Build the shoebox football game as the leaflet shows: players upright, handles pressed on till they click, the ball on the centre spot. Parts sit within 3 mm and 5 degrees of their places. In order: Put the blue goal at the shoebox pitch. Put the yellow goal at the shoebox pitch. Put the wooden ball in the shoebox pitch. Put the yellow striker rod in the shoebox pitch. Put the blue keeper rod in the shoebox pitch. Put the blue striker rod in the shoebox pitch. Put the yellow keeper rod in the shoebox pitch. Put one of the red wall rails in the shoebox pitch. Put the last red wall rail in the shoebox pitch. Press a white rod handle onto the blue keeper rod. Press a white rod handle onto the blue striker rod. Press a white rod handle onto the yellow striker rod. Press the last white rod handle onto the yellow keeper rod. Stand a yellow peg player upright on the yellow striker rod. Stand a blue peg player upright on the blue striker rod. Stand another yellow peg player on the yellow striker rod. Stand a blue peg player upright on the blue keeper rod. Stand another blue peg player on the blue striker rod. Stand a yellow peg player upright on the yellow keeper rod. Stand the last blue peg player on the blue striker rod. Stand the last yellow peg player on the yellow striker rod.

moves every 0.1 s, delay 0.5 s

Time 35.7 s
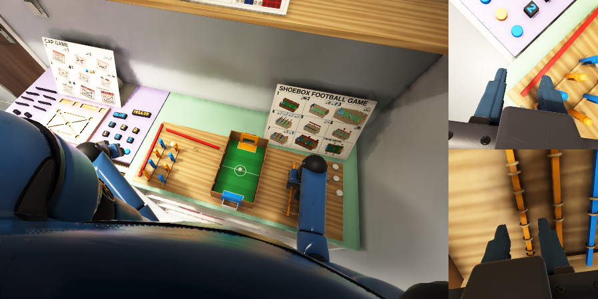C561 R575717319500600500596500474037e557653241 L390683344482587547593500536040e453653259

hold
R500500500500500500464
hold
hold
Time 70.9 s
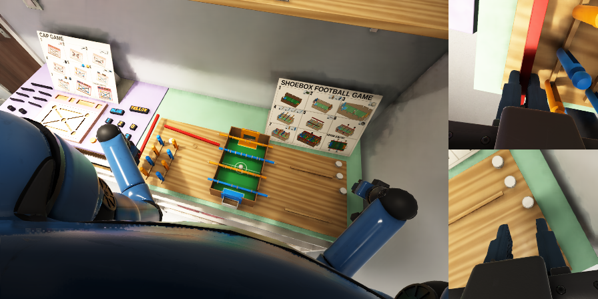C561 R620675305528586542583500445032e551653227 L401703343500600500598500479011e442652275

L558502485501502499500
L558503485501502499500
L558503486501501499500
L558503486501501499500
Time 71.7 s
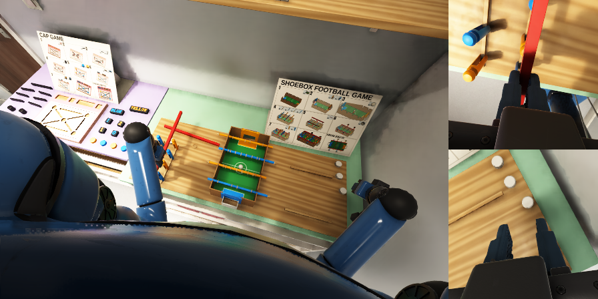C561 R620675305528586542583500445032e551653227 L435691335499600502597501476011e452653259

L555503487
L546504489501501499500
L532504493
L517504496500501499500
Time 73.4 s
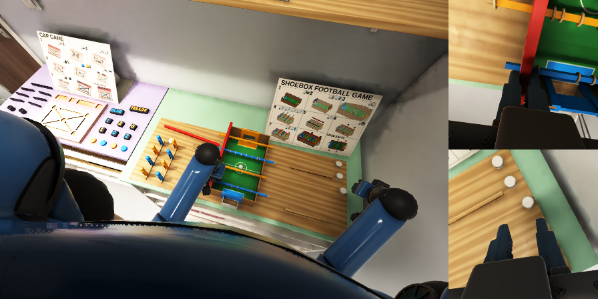C561 R620675305528586542583500445032e551653227 L488696322501600505596500471011e446653252

hold
L500501500498500500500
L500501500497500501500
L500502500
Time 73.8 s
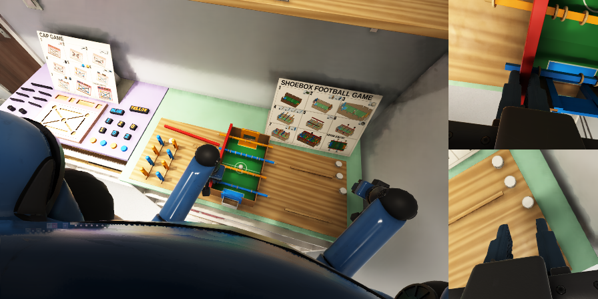C561 R620675305528586542583500445032e551653227 L487698321501600505596500471011e446653251

L500501500498500501500
L500500500
hold
hold
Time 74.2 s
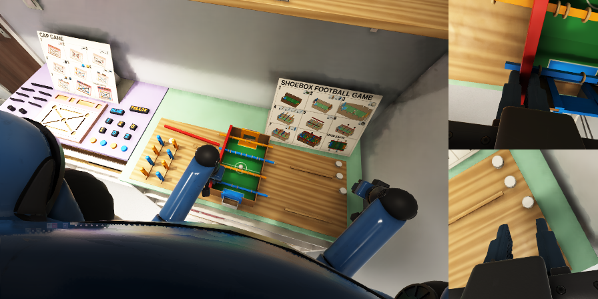C561 R620675305528586542583500445032e551653227 L487698321501600503596500471011e446653252

L500500500500500500521
hold
hold
hold
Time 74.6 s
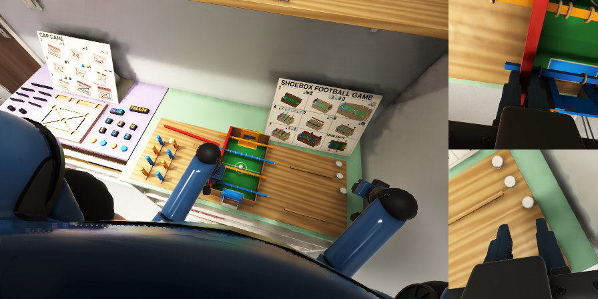C561 R620675305528586542583500445032e551653227 L487699321500600500596500471011e447653253

hold
hold
L500499500
L500494502500502500500
L499489507500506500500
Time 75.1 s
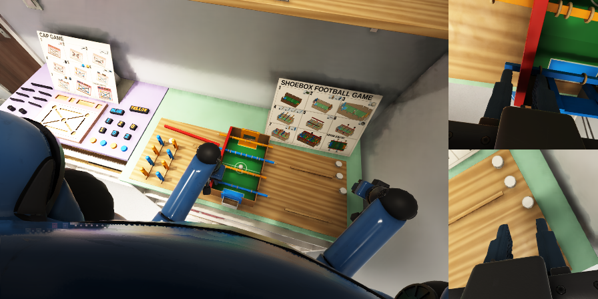C561 R620675305528586542583500445032e551653227 L487699321500600500596500471032e447653253

L497487520500516500500
L495488533500526500500
L493493543500534500500
L492498548500539500500
L492503550500541500500
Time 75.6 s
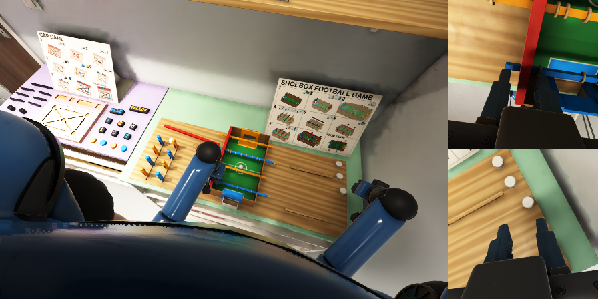C561 R620675305528586542583500445032e551653227 L487697322500600500595500468032e447653254

L492507550500542500500
L492512550501542500500
L493516550501541500500
L493518549501540500500
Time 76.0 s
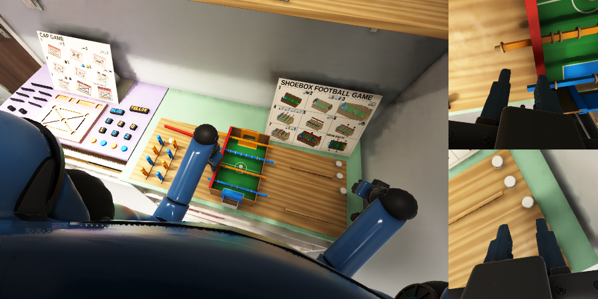C561 R620675305528586542583500445032e551653227 L485693337500600500573500432032e453653264

L493518547501538500500
L494514536501530500500
L496509523501520500500
L499504511501510500500
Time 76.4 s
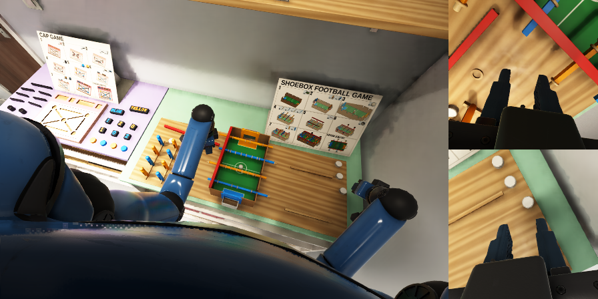C561 R620675305528586542583500445032e551653227 L481698360500600499518499402032e458651282

L500501503
hold
L500500499
L500501500501500500504
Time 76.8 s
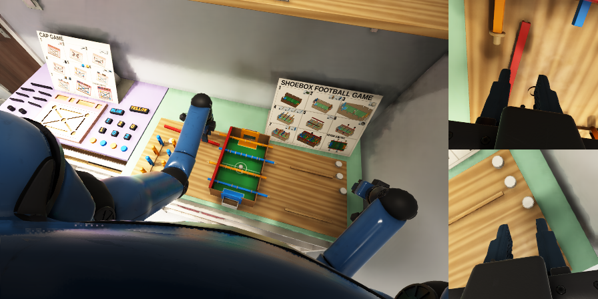C561 R620675304528586542583500445032e551653227 L478704377500600499468499405032e460644298

L500507501
L499515501
L499522501
L499525500500501500500
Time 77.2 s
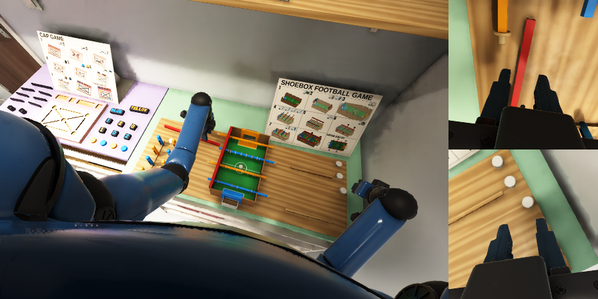C561 R620675305528586542583500445032e551653227 L478705379500600500463500407032e460643302

L500520500
L500512500
L500505500
hold
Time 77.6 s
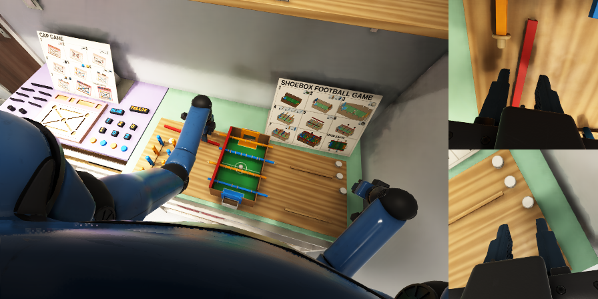C561 R620675305528586542583500445032e551653227 L478710380500600500463500407036e460643301

hold
L500499500500500500464
hold
hold
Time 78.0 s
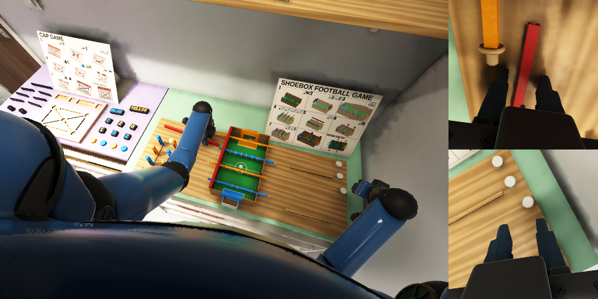C561 R620675305528586542583500445032e551653227 L477718379500600500462500407036e461642303

hold
hold
hold
L500499500
L500492500
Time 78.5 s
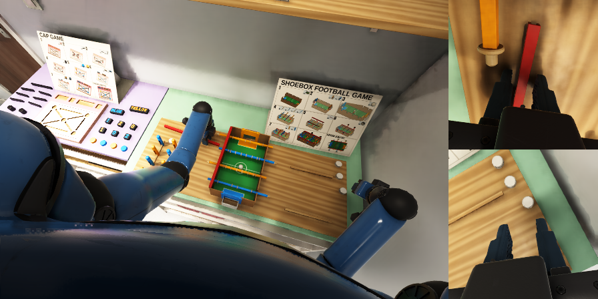C561 R620675305528586542583500445032e551653227 L477718379500600500462500407020e461642303

L500484500
L500473499
L500463499
L500458500
L502459499499498501500
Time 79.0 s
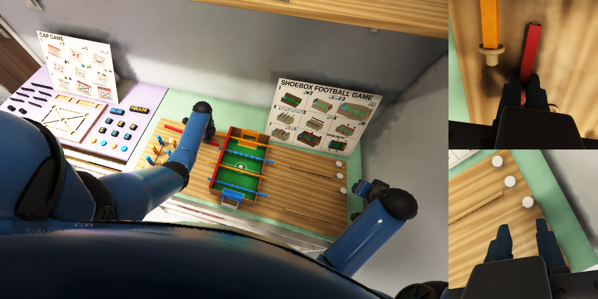C561 R620675305528586542583500445032e551653227 L477717380500600500462500407011e461642303

L511466496499492501500
L523475493500484501500
L537486488500475501500
L549496484500467501500
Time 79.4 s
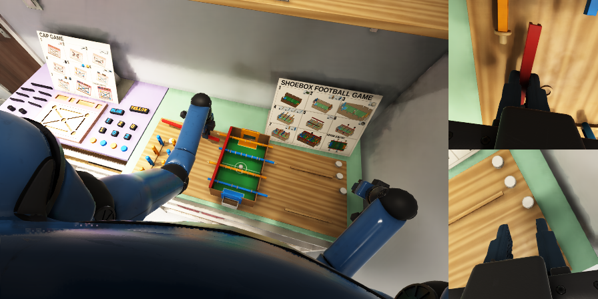C561 R620675305528586542583500445032e551653227 L477704380500600501462501407011e460643301

L554501483500463501500
L555502482500462500500
L555502482500462500500
L555502482499461500500
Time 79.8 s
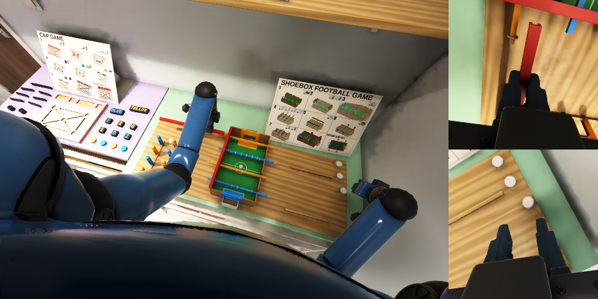C561 R620675305528586542583500445032e551653227 L485690377499600501479500402011e463643301

L555502482499461500500
L555502482499462500500
L554504483499463500500
L549505484499466500500
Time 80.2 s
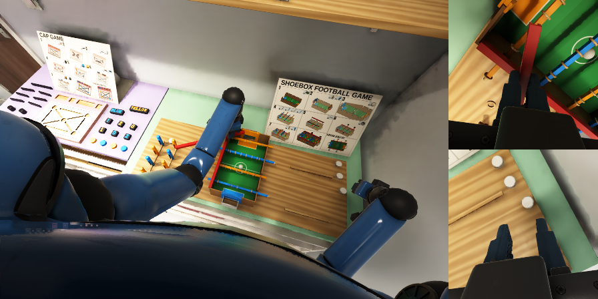C561 R620675305528586542583500445032e551653227 L508691370497600500535501406011e471642300

L536505488499475500500
L521505494500485500500
L509503498500493499500
hold
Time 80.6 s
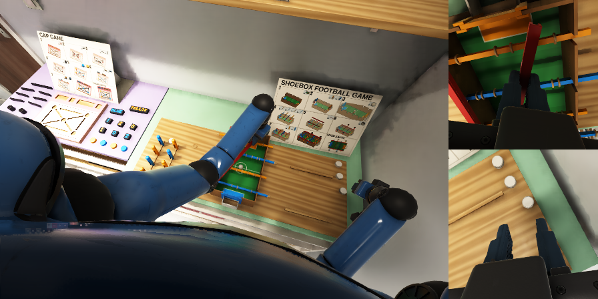C561 R620675305528586542583500445032e551653227 L533692362497600497581500441011e483637301

hold
hold
hold
L500502500
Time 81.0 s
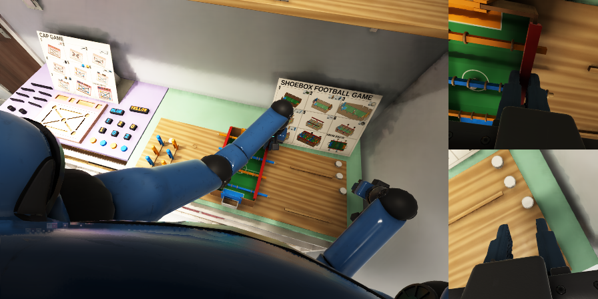C561 R620675305528586542583500445032e551653227 L547694358498600495596501470011e492632303

L499504500
L499505500
L500505500
L501504502
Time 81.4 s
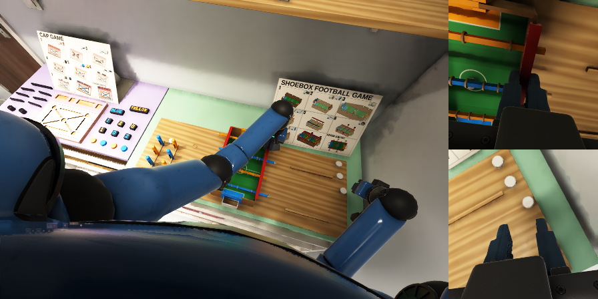C561 R620675305528586542583500445032e551653227 L547694358499600495596500471011e492632303

L501503503
L500502502501500500500
L500502502502500500500
L500502501502500499500
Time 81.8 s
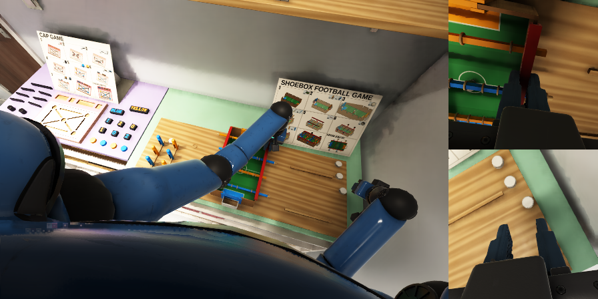C561 R620675305528586542583500445032e551653227 L547696358499600495596500471011e492632303

L500502500502500499500
L500502500503500499500
L500502500
L500501499501501500500
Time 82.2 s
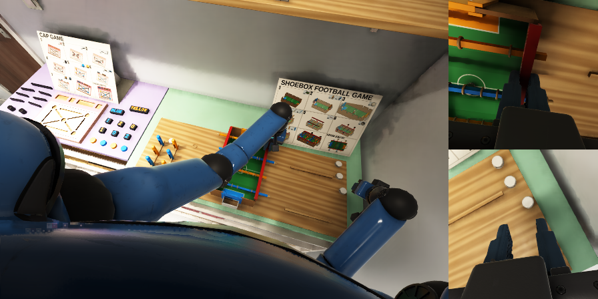C561 R620675305528586542583500445032e551653227 L547698358499600496596500471011e493631304

hold
L500500500
hold
R500500500500500500520 L500500500500500500521
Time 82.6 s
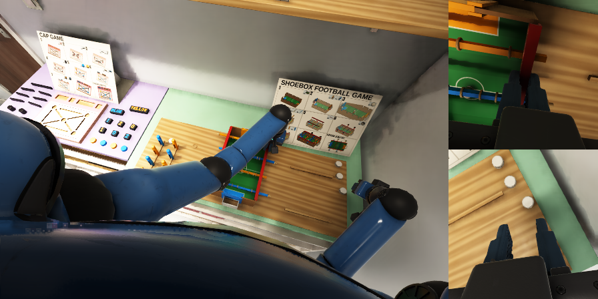C561 R620675305528586542583500445032e551653227 L547699359500600500596500471011e492633302

hold
hold
hold
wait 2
R500500500499499501500 L500498500
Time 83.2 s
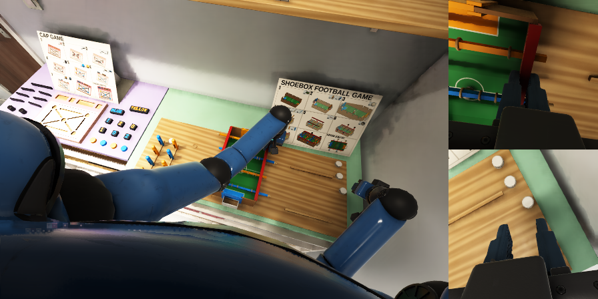C561 R620675305528586542583500445032e551653227 L547699359500600500596500471011e492633302

R499503501497495502500 L499492500
R498508501493489504500 L497486499
R497514502486480506500 L487483493
R496518503481472507500 L475484488
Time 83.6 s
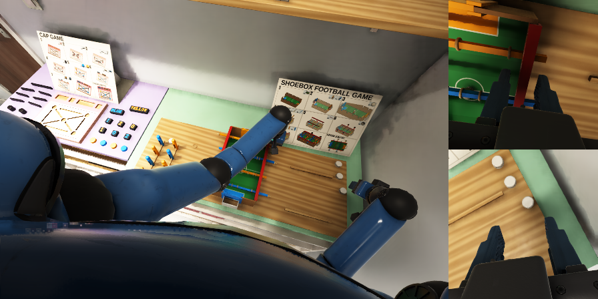C561 R620675305528586542583500445052e551653227 L547699358500600500596500471032e491633302

R497519502478468506500 L461491482
R498519501476467504500 L450498477
R499518501476467501500 L445502474
R500518501477467498500 L445503474
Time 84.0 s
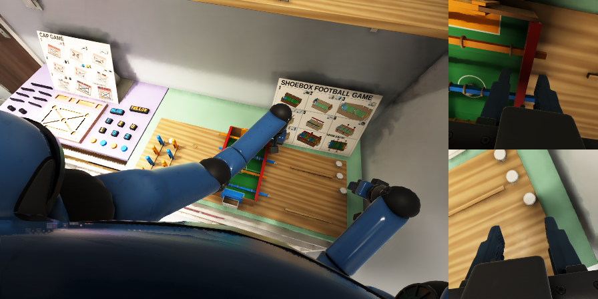C561 R619677305521590539588500452052e554653230 L547696358500600500596500471032e491634301

R502518501477468494500 L446503474
R504517502478468491500 L445503474
R505517503479467489500 L445503474
R506517504481467486500 L446503474
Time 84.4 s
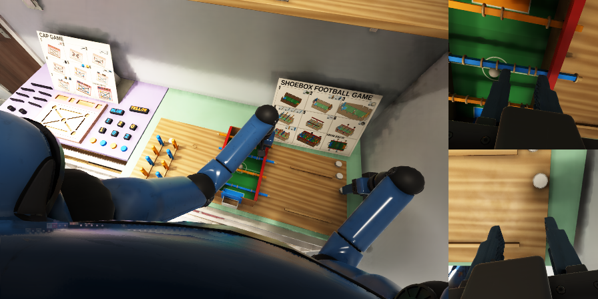C561 R618685306501599512600500497052e566652243 L531691351500600500596500471032e478644291

R507516506483467483500 L448504475
R507515507485467481500 L451505476
R508515508488467480500 L463506482
R508515510491467479500 L478507489
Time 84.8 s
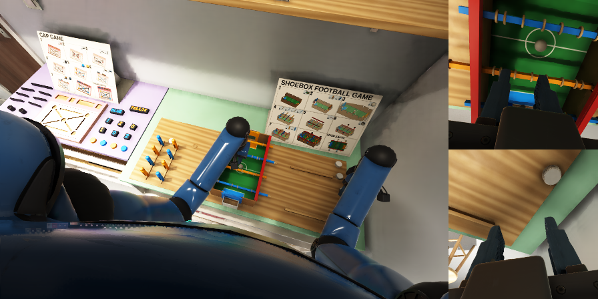C561 R619694307511597479589500546052e569650253 L507692340500600500596500471032e462652276

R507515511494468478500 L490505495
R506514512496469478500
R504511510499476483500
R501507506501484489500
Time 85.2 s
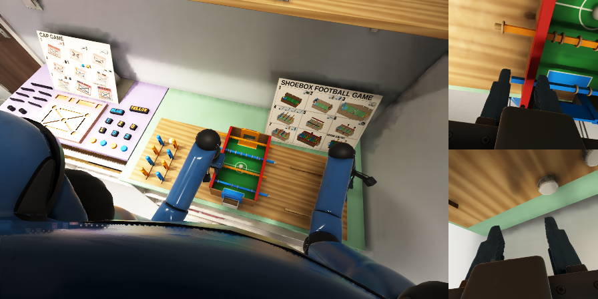C561 R622701309547582468555500583052e564650254 L485693329500600500596500471032e450653259

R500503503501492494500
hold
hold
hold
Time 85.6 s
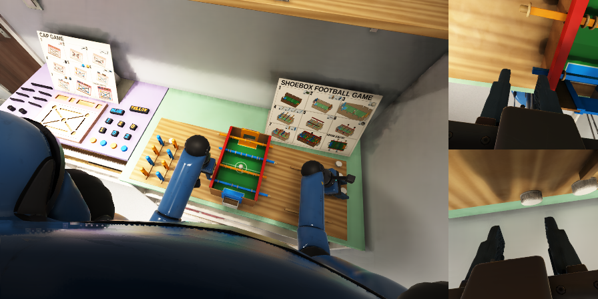C561 R625707314581558491510501600052e558652244 L479695326500600500596500471032e448653254

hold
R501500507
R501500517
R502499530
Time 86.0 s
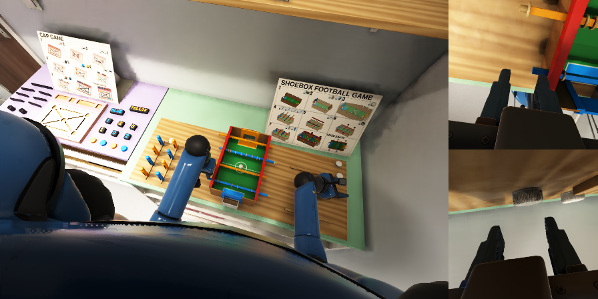C561 R626709316587549504495500600052e557653241 L479695326500600500596500471032e448653254

R502500537500499500500
R501500532
R501500521
R501499510
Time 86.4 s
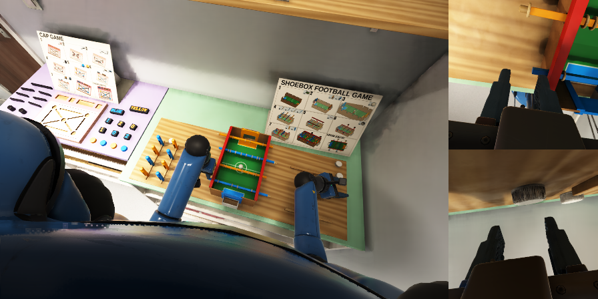C561 R626709317587549504495500600052e557653242 L479695326500600500596500471032e448653254

R500499503
hold
hold
R503504500 L500500500500500500468
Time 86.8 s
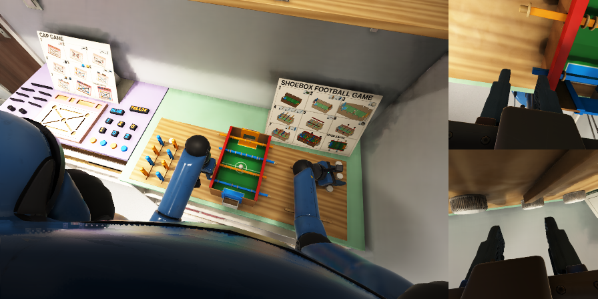C561 R626709331587548505494500600052e560650255 L479695326500600500596500471032e448653253

R507508500
R510511500
R511512500
R509510501
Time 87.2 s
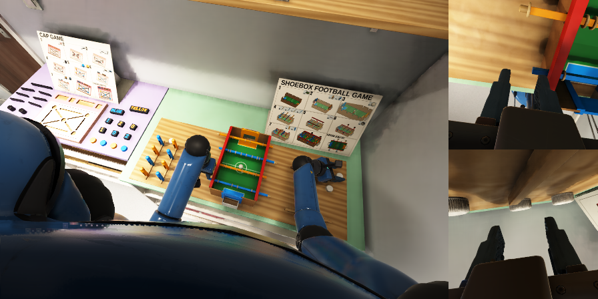C561 R627709334587548505494500600052e561649259 L479695326500600500596500471032e448653254

R505507500
R502503500
hold
hold
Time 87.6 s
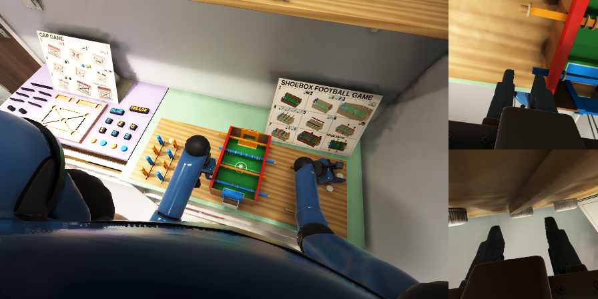C561 R629712334587549505494500600052e562648261 L479695326500600500596500471016e448653254

R500500500500500500460
R500500500500500500460
R500499500500500500460
hold
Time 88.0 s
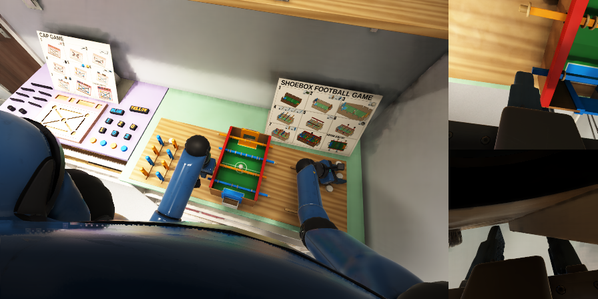C561 R632716334587549505494500600052e563647264 L479695326500600500596500471000e448653254

hold
R500500500500500500460
R500500500500500500471
hold
R499499500
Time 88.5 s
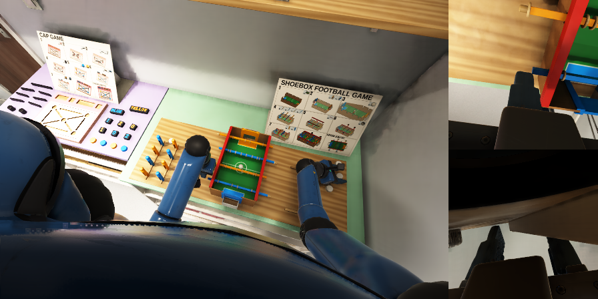C561 R632715334587549505494500600050e563647264 L479695326500600500596500471000e448653254

R498494499500501501500 L500502500
R494489497500501504500 L500506500
R482486491500503511500 L500511500
R469485484500505519500 L500515499
R457489479500506527500 L500516499
